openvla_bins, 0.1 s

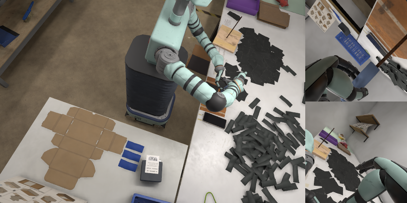R 544 -151 1244, 12 3 99, 72 -69 -7, 81, tips 13 -6 104, 18 88 105, 3 89 106. L 493 -97 1305, 64 76 -12, 75 -59 31, 28, tips 13 -19 104, 18 -59 106, 4 -60 105. Base. Camera 1992, 10 -41 -91

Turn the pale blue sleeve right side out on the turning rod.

128 128 128 128 128 128 255 128 128 128 128 128 128 128 128 128 128 128 128 128 128 128 61 128 126 128 128 130 128 128 130 128 128 128 128
